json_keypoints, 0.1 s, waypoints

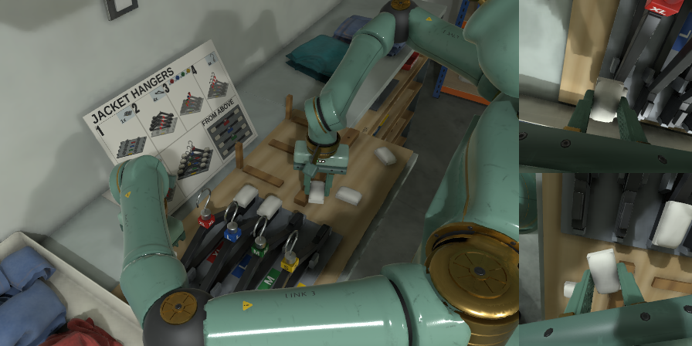R 401 -67 99, 0 0 -100, 91 41 0, 33. L 565 271 109, 1 0 -100, -100 -6 -1, 33. Base. Camera 132 580 807, 40 -60 -69, -84 -54 -1
{"right": {"points": [401.0, -66.7, 218.8, 376.7, -78.0, 98.9, 424.8, -56.2, 98.7]}, "left": {"points": [563.6, 271.3, 229.5, 538.5, 269.7, 109.2, 591.2, 272.8, 109.8]}, "base": [0.0, 0.0, 0.000]}

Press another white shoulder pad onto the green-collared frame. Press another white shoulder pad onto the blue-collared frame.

{"right": {"points": [410.2, -16.8, 222.7, 400.9, -18.1, 102.6, 420.7, -15.4, 102.7]}, "left": {"points": [497.2, 287.8, 229.9, 475.9, 286.2, 109.9, 518.9, 289.1, 109.9]}, "base": [0.2, 0.2, 0.000]}
